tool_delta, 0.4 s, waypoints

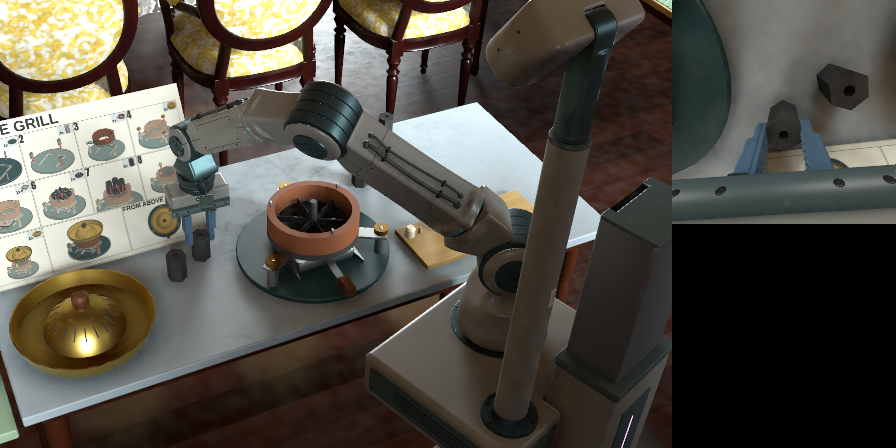R -222 1205 1430, -1 100 1, -91 0 -41, 31. Base. Camera 1259, 2 63 77, 100 -3 0

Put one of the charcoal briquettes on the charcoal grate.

R501498456501501500495 B500500500
